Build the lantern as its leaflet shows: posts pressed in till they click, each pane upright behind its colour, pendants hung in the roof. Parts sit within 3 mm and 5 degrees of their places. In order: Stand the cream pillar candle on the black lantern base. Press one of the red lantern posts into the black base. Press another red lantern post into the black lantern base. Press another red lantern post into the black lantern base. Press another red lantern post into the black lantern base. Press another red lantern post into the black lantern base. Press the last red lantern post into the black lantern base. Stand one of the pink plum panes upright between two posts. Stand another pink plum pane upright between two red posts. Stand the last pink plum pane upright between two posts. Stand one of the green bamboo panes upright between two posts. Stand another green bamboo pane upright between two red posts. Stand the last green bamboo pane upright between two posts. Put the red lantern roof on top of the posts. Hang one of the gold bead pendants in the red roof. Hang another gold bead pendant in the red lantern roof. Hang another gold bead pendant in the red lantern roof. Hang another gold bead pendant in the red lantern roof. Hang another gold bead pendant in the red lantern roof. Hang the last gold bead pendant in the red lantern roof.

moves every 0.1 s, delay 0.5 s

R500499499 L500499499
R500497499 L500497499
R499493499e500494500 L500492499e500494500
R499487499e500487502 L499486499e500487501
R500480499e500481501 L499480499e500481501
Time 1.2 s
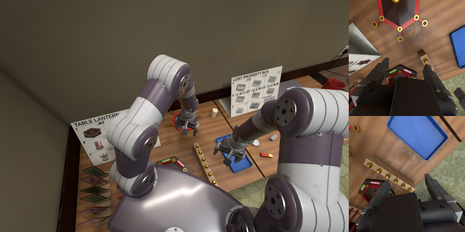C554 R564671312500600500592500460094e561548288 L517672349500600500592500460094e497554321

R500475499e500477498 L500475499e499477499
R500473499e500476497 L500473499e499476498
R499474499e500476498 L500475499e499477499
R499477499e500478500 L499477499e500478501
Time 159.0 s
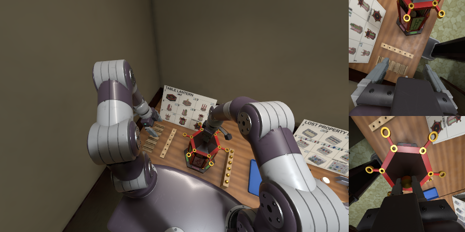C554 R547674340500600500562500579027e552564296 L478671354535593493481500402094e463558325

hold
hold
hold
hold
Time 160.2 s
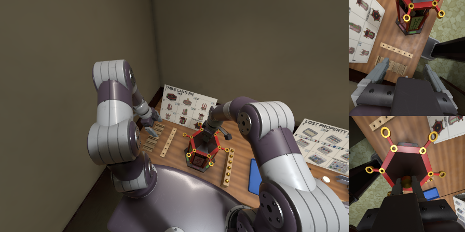C554 R547676339500600500562500579027e551566295 L477672353535593493481500402094e462558323

R501505498
R501504498
R501505499
R502505499
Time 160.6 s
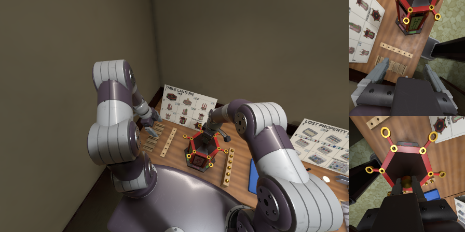C554 R547681339500600499561501579027e551569297 L477672353535593493481500402094e462558323

R502505499
R501505499
R501506498
hold
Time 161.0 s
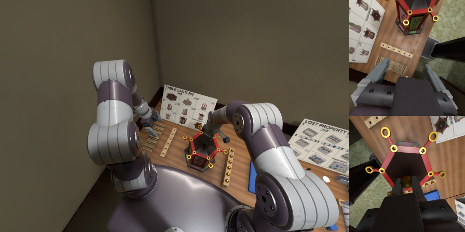C554 R548685340500600500561500579027e551571299 L477672353535593493481500402094e462558323

hold
hold
R501501499500500500519
hold
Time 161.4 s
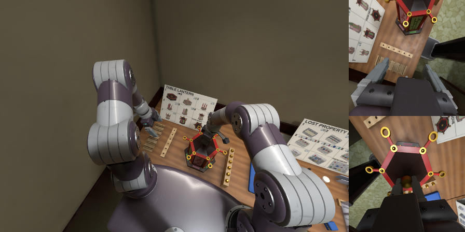C554 R548687340499600499561501579027e551573300 L478672353535593493481500402094e462558323

hold
hold
hold
hold
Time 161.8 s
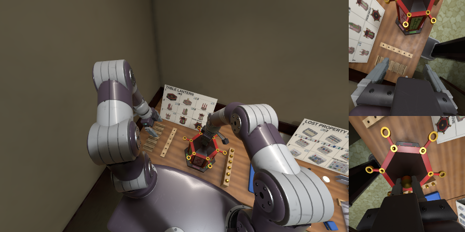C554 R548688340500600500561500579027e551573300 L478672354535593493481500402094e462558323

R501499498
hold
R502499498
R502499498
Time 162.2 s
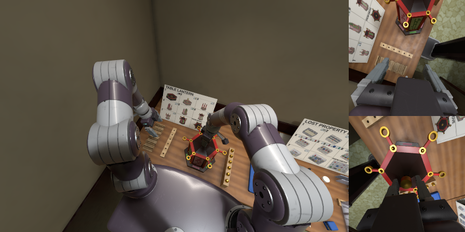C554 R548689340500600500561500579046e551574300 L477672353535593493481500402094e462558323

hold
hold
R501490498
R502481498500500500503
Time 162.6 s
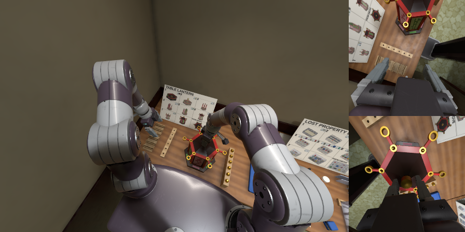C554 R548689340500600500561500579046e551574300 L477672353535593493481500402094e462558323

R508471499500499501500
R518466500501498502492
R533476501502496502500
R547490502502494503494
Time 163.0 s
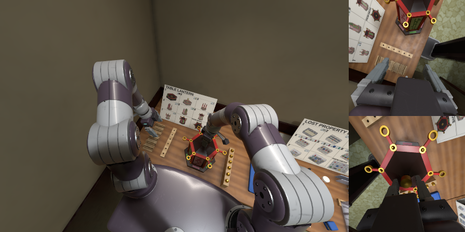C554 R548687339500600500561500579046e551572299 L477672353535593493481500402094e462558323

R553497502502493504500
R554498501502493504497
R553499501502493503500
R550500501503493503497
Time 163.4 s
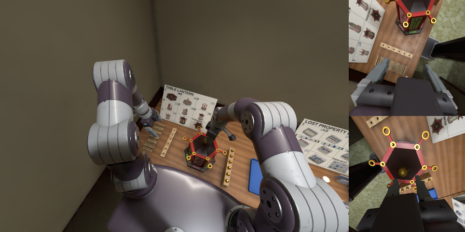C554 R556676340498600502558500581041e557564295 L478672353535593493481500402094e462558323

R550505500503492504500
R548512500503492504500
R541526500503494503500
R532538501502497501500
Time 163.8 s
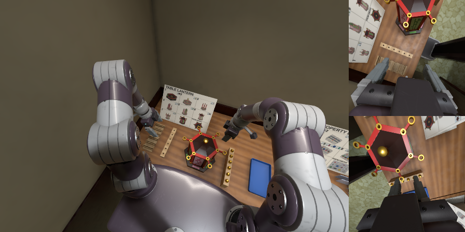C554 R577675341491600504549501587036e570566294 L477672353535593493481500402094e462558323

R521547501
R511551500501500499503
R504551499501500499500
R501551498501500499495
